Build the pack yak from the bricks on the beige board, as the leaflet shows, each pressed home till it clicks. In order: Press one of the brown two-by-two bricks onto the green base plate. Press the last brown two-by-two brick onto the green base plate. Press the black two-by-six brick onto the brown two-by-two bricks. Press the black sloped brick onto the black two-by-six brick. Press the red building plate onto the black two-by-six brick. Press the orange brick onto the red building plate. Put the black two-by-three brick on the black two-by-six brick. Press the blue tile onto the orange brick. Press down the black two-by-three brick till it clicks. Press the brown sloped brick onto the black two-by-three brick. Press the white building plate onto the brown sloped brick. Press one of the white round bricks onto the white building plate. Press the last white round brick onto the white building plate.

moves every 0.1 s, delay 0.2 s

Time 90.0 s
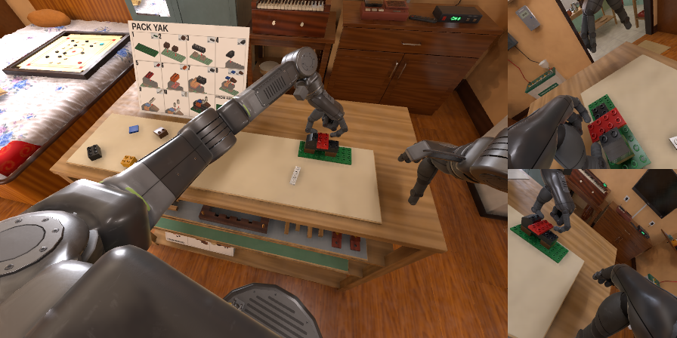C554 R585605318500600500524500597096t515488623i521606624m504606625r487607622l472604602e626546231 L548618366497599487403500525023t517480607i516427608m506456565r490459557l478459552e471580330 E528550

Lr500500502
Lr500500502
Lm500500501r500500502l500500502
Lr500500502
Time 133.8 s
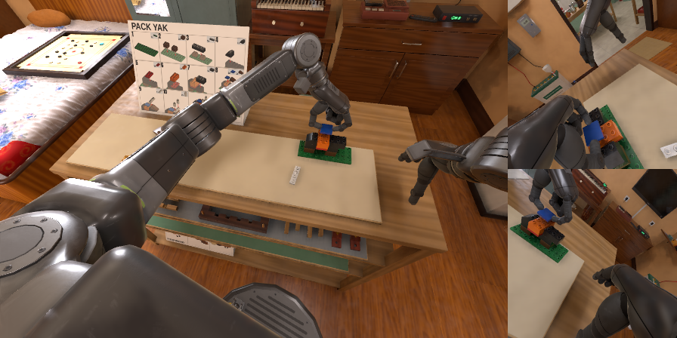C554 R585605318500600500524500597096t515488623i521606624m504606625r487607622l472604602e626546231 L547608361498600493403499525015t517475607i517433608m506455563r490457556l478458551e463579332 E528550

hold
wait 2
L498499500
L497499500
hold
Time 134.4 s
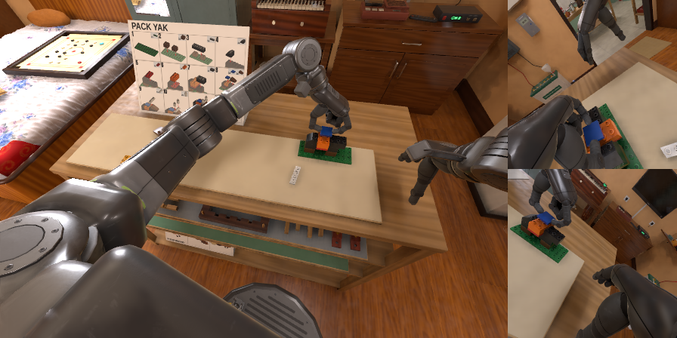C554 R585605318500600500524500597096t515488623i521606624m504606625r487607622l472604602e626546231 L547609361498600493403499525015t517475607i517433608m506455563r490457556l478458551e463579332 E528550

hold
hold
L499499499498500500500
L499500498496500501500
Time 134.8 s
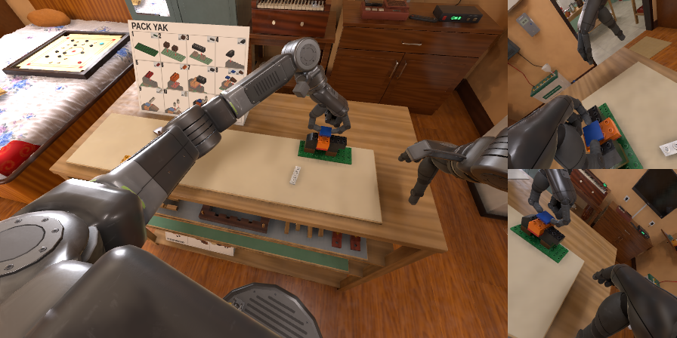C554 R585605318500600500524500597096t515488623i521606624m504606625r487607622l472604602e626546231 L547610361498600493403499525015t517475607i517433608m506455563r490457556l478458551e463579332 E528550

L499500498495499501500
L499501498495499501500
L499500498495499501500
L499500498495499501500
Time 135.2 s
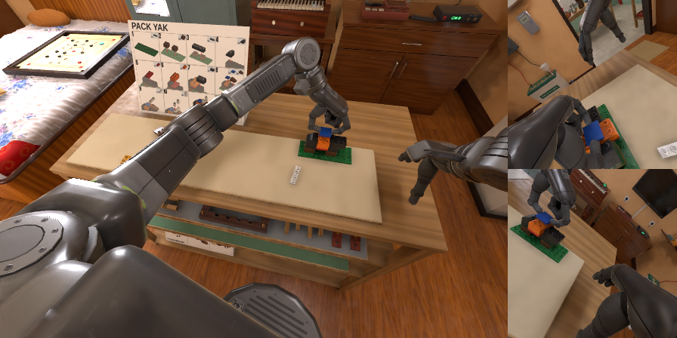C554 R585605318500600500524500597096t515488623i521606624m504606625r487607622l472604602e626546231 L546610361497599488403500525015t517475607i517433608m506455563r490457556l478458551e464579332 E528550

L499501498497499501500
L499502498e500498500
L499503498e499498500
L499502499
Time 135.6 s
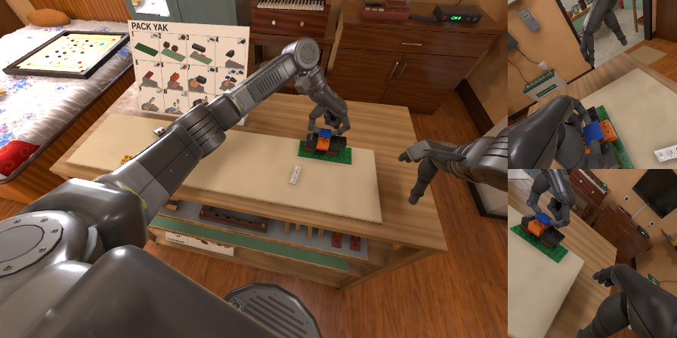C554 R585605318500600500524500597096t515488623i521606624m504606625r487607622l472604602e626546231 L546611360495598483403500523015t517475607i517433608m506455563r490457556l478458551e466579332 E528550

L499503499
L499503500
hold
hold
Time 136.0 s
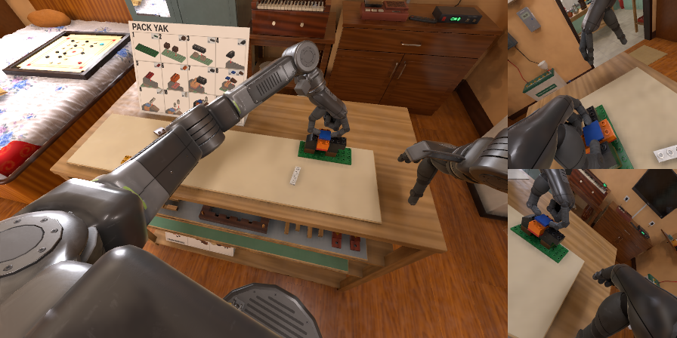C554 R585605319500600500524500597096t515488623i521606624m504606625r487607622l472604602e627546231 L547612360496598483403500523016t517475607i517433608m506455563r490457556l478458551e465579332 E528550

L499500499
L499497499
hold
L499497500
L498499499
